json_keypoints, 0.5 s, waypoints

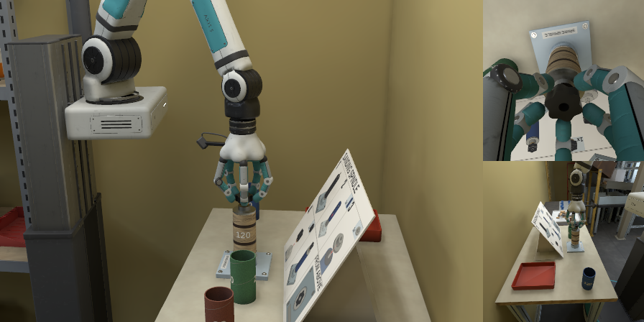R 387 -205 184, 0 0 -100, 95 32 0, 42, tips 0 -29 146, 29 -9 147, 17 24 146, -17 23 146, -27 -9 147. Camera 393 -1379 619, -1 96 -29, 100 0 -2
{"arm": {"points": [386.9, -205.7, 303.7, 357.6, -215.4, 183.6, 416.4, -195.3, 183.7], "thumb": [0.0, -28.8, 145.9], "index": [28.9, -9.1, 147.0], "middle": [16.7, 24.3, 146.1], "ring": [-17.1, 23.4, 146.3], "little": [-27.5, -8.7, 146.6]}}

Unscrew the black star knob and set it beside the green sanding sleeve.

{"arm": {"points": [387.4, -205.9, 303.7, 363.5, -185.2, 183.7, 411.3, -226.5, 183.7], "thumb": [0.0, -29.1, 146.0], "index": [28.8, -9.0, 146.2], "middle": [17.0, 24.5, 146.0], "ring": [-17.4, 23.7, 146.4], "little": [-28.5, -9.7, 146.6]}}
